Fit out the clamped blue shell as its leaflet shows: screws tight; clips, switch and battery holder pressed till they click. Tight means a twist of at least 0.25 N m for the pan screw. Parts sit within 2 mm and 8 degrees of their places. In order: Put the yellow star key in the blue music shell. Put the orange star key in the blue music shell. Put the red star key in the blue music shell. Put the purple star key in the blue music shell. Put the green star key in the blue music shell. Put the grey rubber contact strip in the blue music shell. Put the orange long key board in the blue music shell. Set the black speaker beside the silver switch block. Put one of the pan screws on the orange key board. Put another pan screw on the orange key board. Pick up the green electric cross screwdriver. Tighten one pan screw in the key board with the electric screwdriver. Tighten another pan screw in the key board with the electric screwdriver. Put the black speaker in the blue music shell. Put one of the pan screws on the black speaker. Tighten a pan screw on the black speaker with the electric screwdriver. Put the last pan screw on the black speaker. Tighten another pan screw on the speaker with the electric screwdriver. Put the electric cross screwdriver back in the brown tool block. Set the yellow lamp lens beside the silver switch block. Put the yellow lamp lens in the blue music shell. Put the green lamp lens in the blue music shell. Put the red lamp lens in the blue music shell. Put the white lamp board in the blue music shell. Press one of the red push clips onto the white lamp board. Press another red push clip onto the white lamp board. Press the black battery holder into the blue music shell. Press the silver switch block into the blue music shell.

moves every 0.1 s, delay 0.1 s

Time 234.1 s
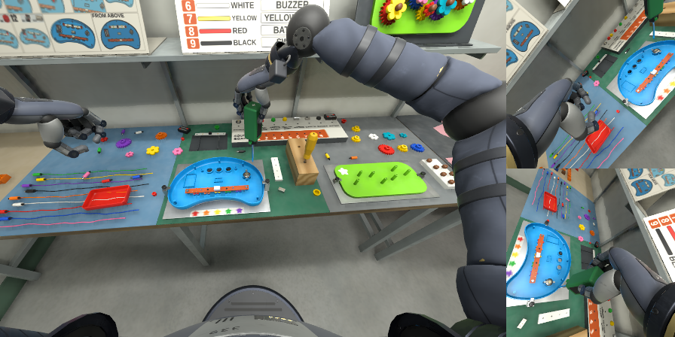C549 R501567355502600509411498545035t520522624i519572625m503571626r487569621l472567609e591537305 L409567321500600500475500403007t517469606i518437608m507457574r490459566l478461559e360551237 E500549

R528490514500517500500e514490490
R529493514500517500500t496542483i501474492e514491490
R529492514500517500500e512493491
R529493515500517500500e510494492
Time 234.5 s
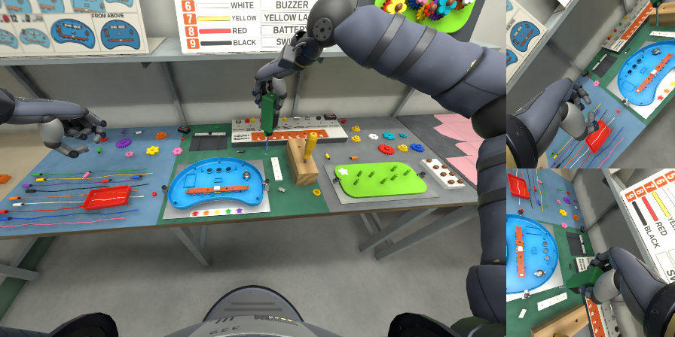C549 R513564361504600508425498566035t517521624i520571625m504571626r487570621l472567609e597534301 L409568321500600500475500403007t517469606i518437608m507457574r490459566l478461559e360551237 E500549

R528493516500518500500
R527495516500517500500i499477492r501493498
R527496515500517500500
R527497514500517500500
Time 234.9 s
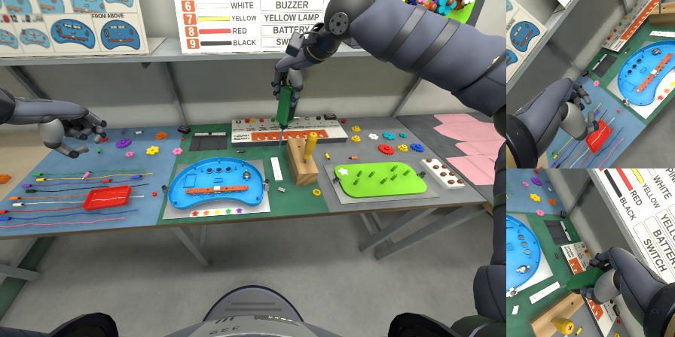C549 R525562368505600506444498583035t514520624i521570625m504571626r488572621l472567609e600532298 L409567321500600500475500403007t517469606i518437608m507457574r490459566l478461559e360551237 E500549

R527497514500517500500
R528499514500517500500
R526501513500516500500
R522504510500514500500e503497497
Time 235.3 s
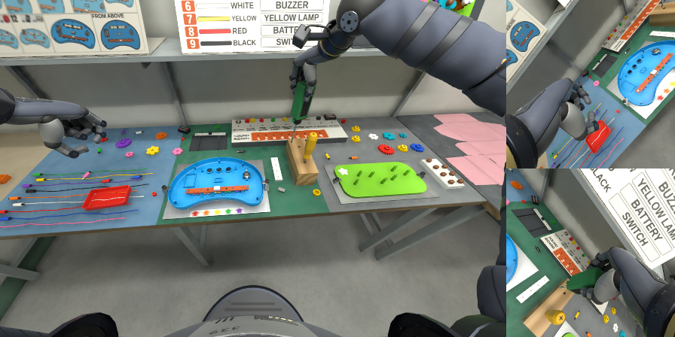C549 R536561374506600505464498593035t514520624i520570625m504571626r488572621l472567609e601532297 L409567321500600500475500403007t517469606i518437608m507457574r490459566l478461559e360551237 E500549

R515506506500511500500t502543483r500493498
R508507503501508500500
R503507501
R500506501500501499500
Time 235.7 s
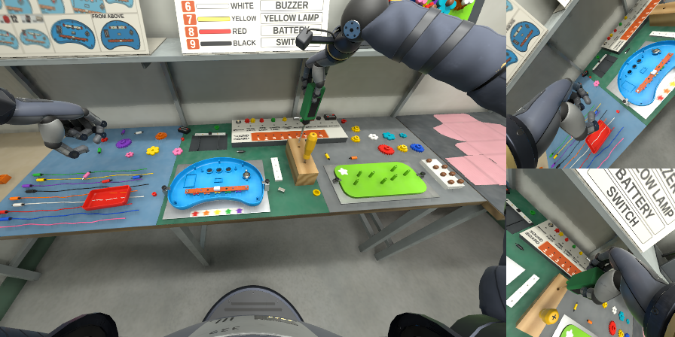C549 R543565377506600504481497598035t514520624i520570625m504571626r488572621l472567609e602532296 L409568321500600500475500403007t517469606i518437608m507457574r490459566l478461559e360551237 E500549

hold
hold
R500499499
Rt503543483i500477493r500494499
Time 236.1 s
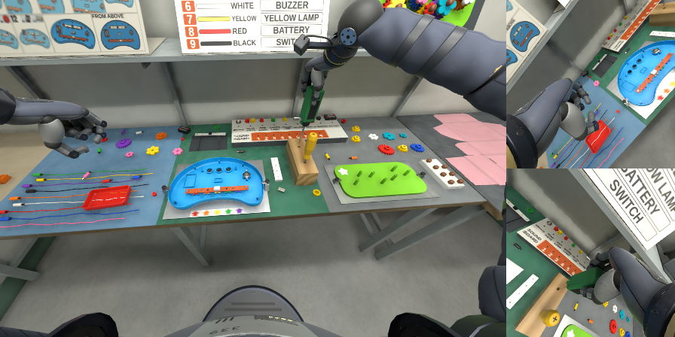C549 R543566377507600503482498598035t514520624i521570625m504571626r488572621l472567609e602532297 L409568321500600500475500403007t517469606i518437608m507457574r490459566l478461559e360551237 E500549

hold
hold
R498500498500500499500
R496502498499500498500
R496502498499500498500
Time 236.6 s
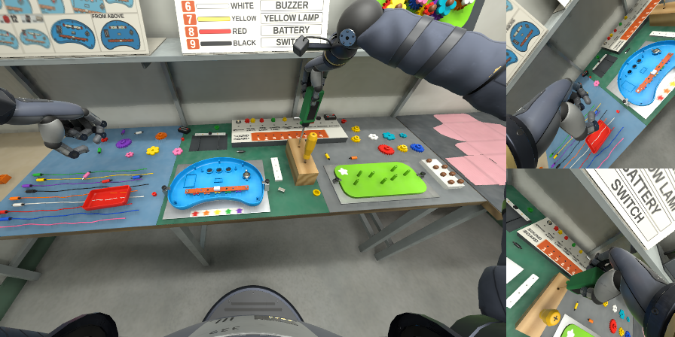C549 R542567377508600503482499598035t514520624i521571625m504571626r487572621l472567609e601532297 L409568321500600500475500403007t517469606i518437608m507457574r490459566l478461559e360551237 E500549

hold
R500502500
R500505500
R500509500
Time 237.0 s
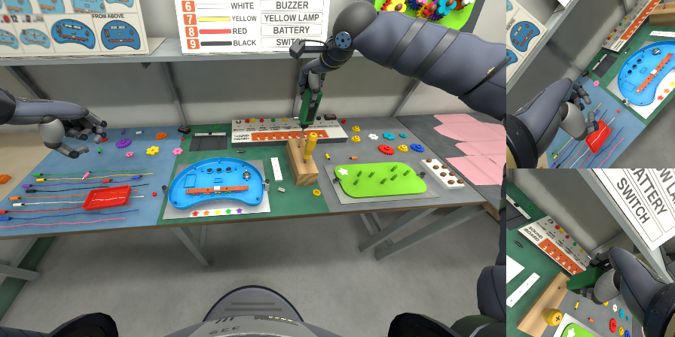C549 R542568377509600502482499598035t514520624i521571625m504571626r487572621l472567609e601532297 L409568321500600500475500403007t517469606i518437608m507457574r490459566l478461559e360551237 E500549

R500511500t504543482
R500516500
R500521499
R501530499
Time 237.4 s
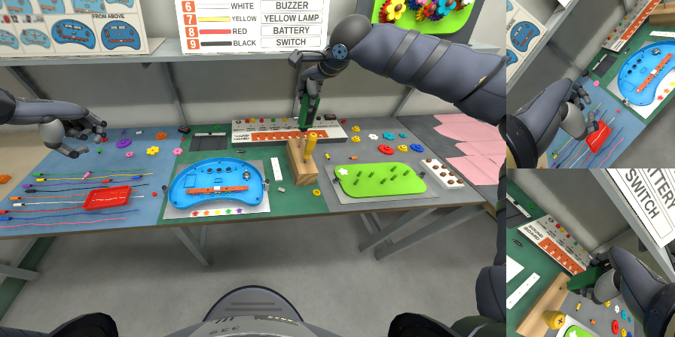C549 R541572377509600504481498598035t514521624i521571625m504571626r487572621l472567609e602535298 L409568321500600500475500403007t517469606i518437608m507457574r490459566l478461559e360551238 E500549

R503540500t506544482i499477492r500495499e504513500
R502527503e503506499
R500511500e501503500
R499501497
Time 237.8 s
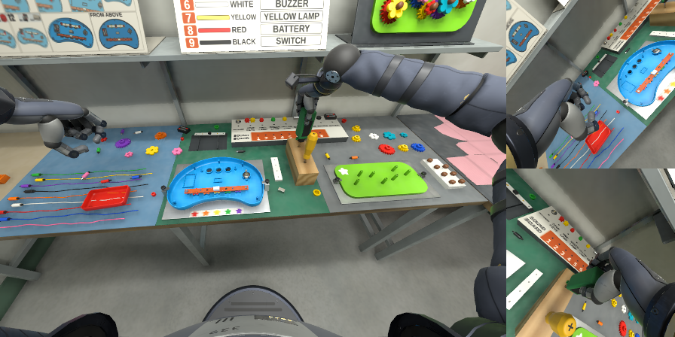C549 R542584377509600502482500598035t516521624i521571625m504571625r487572621l472567609e602538297 L409567320500600499475499403007t517469606i518437608m507457574r490459566l478461559e359551236 E500549

R499499498
Rt502543482i500476492
hold
R500500500t501534489i500481495m500490497r501497500
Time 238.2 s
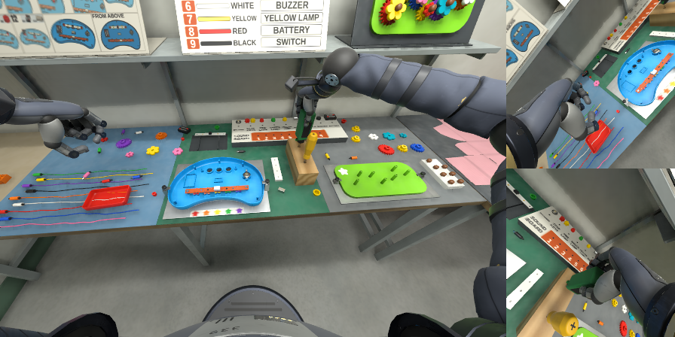C549 R542585377509600503482499598035t516521624i521571625m504571625r487572621l472567609e603539298 L409567320500600500475500403007t517469606i518437608m507457574r490459566l478461559e360551237 E500549

R500499499t500512498i499494499m500496499r500499500
Rt500499500i499501500m500501500r500501500l500501500
Rt500498500i499502500m500502500r500502500l500503500
Rt500498500i500504500m500503500r500504500l500504500
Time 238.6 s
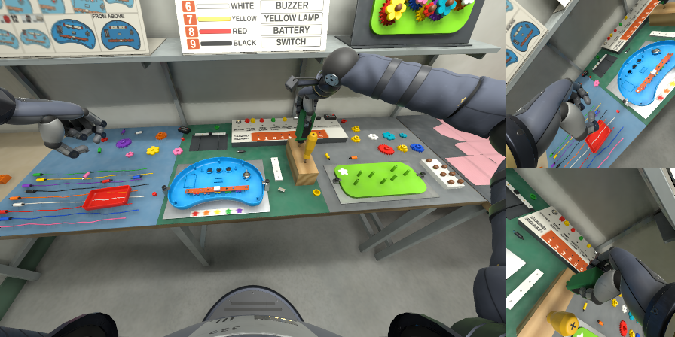C549 R542585377509600503482499598039t516518625i521572626m504573626r487573621l472568609e603539298 L409567321500600500475500403007t517469606i518437608m507457574r490459566l478461559e360551237 E500549

Rt500497500i500504500m500504500r500504500l500505500
Rt500490500i500511500m500511500r500512500l500515500
Rt500489500i500511500m500511500r500512500l501514500
Rt500493500i500508500r500507500
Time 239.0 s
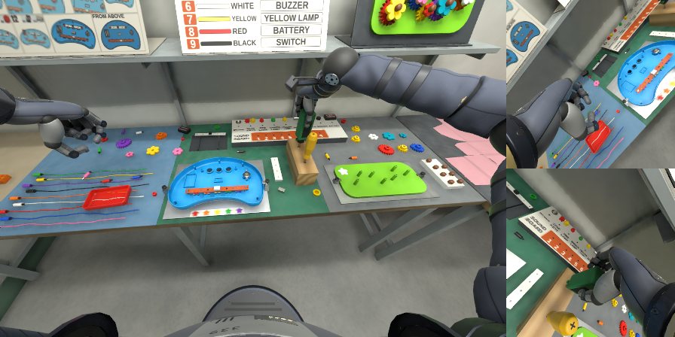C549 R542585377509600503482499598058t516510625i521583626m504583626r487584621l472582610e603539298 L409567321500600500475500403007t517469606i518437608m507457574r490459566l478461559e360551237 E500549

Rr500502500l500504500
R500499500l499503500
R500494499t499501500
R499487499
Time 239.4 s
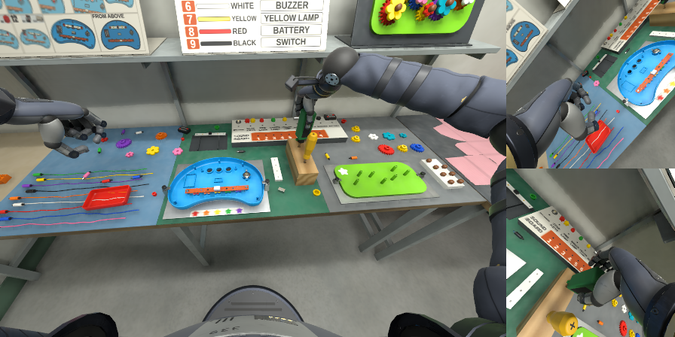C549 R542584377509600502482499598063t515508625i521586626m504586626r487586621l472587609e603539298 L409567321500600500475500403007t517469606i518437608m507457574r490459566l478461559e360551237 E500549

R499477500
R499469500
R500472498500502500500
R501481494500503500500
